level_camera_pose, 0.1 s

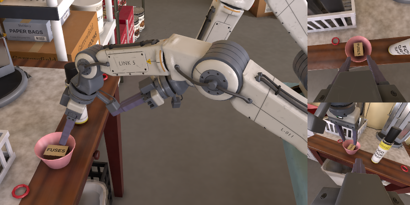R -112 629 773, -88 48 -8, -14 -9 99, 0. L -234 647 706, -40 92 5, 12 0 99, 50. Camera 1502, -1 61 79, 100 1 0
R472657443412548492486491599000 L441662426460592505512500599050

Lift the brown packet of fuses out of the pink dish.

R461664434405527485483496599000 L440663426460592505512500599049
